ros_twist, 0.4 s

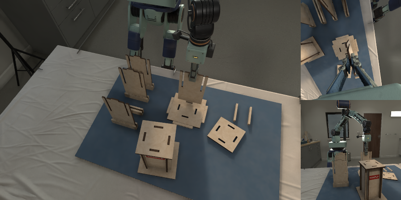R 497 363 216, 0 0 -100, -100 -2 0, 5. Base. Camera 1000 425 838, -47 -25 -85, -35 93 -8

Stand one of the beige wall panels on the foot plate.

twist: {linear: {x: 0.000, y: 0.000, z: -0.008}, angular: {x: 0.00, y: 0.00, z: 0.00}}
gripper: {position: 0.000}
cmd_vel: {linear: {x: 0.000, y: 0.000}, angular: {z: 0.000}}
